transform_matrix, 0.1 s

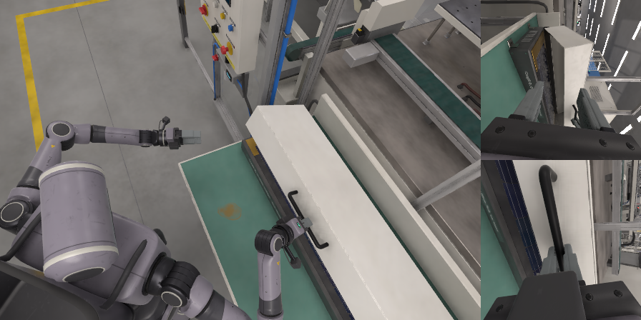R 362 -540 255, 64 -50 -58, 41 -41 81, 14. L 583 -48 180, 42 -91 -4, -16 -12 98, 56. Camera 12 -389 1186, 47 12 -88, 35 -94 5
right matrix: 0.646 0.415 0.641 0.362 0.761 -0.411 -0.502 -0.540 0.055 0.812 -0.581 0.255; gripper: 0.014
left matrix: 0.894 -0.156 0.420 0.583 0.405 -0.117 -0.907 -0.048 0.191 0.981 -0.042 0.180; gripper: 0.056

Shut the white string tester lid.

right matrix: 0.658 0.476 0.583 0.347 0.751 -0.470 -0.464 -0.529 0.053 0.744 -0.667 0.200; gripper: 0.009
left matrix: 0.894 -0.155 0.419 0.583 0.405 -0.118 -0.907 -0.049 0.190 0.981 -0.043 0.180
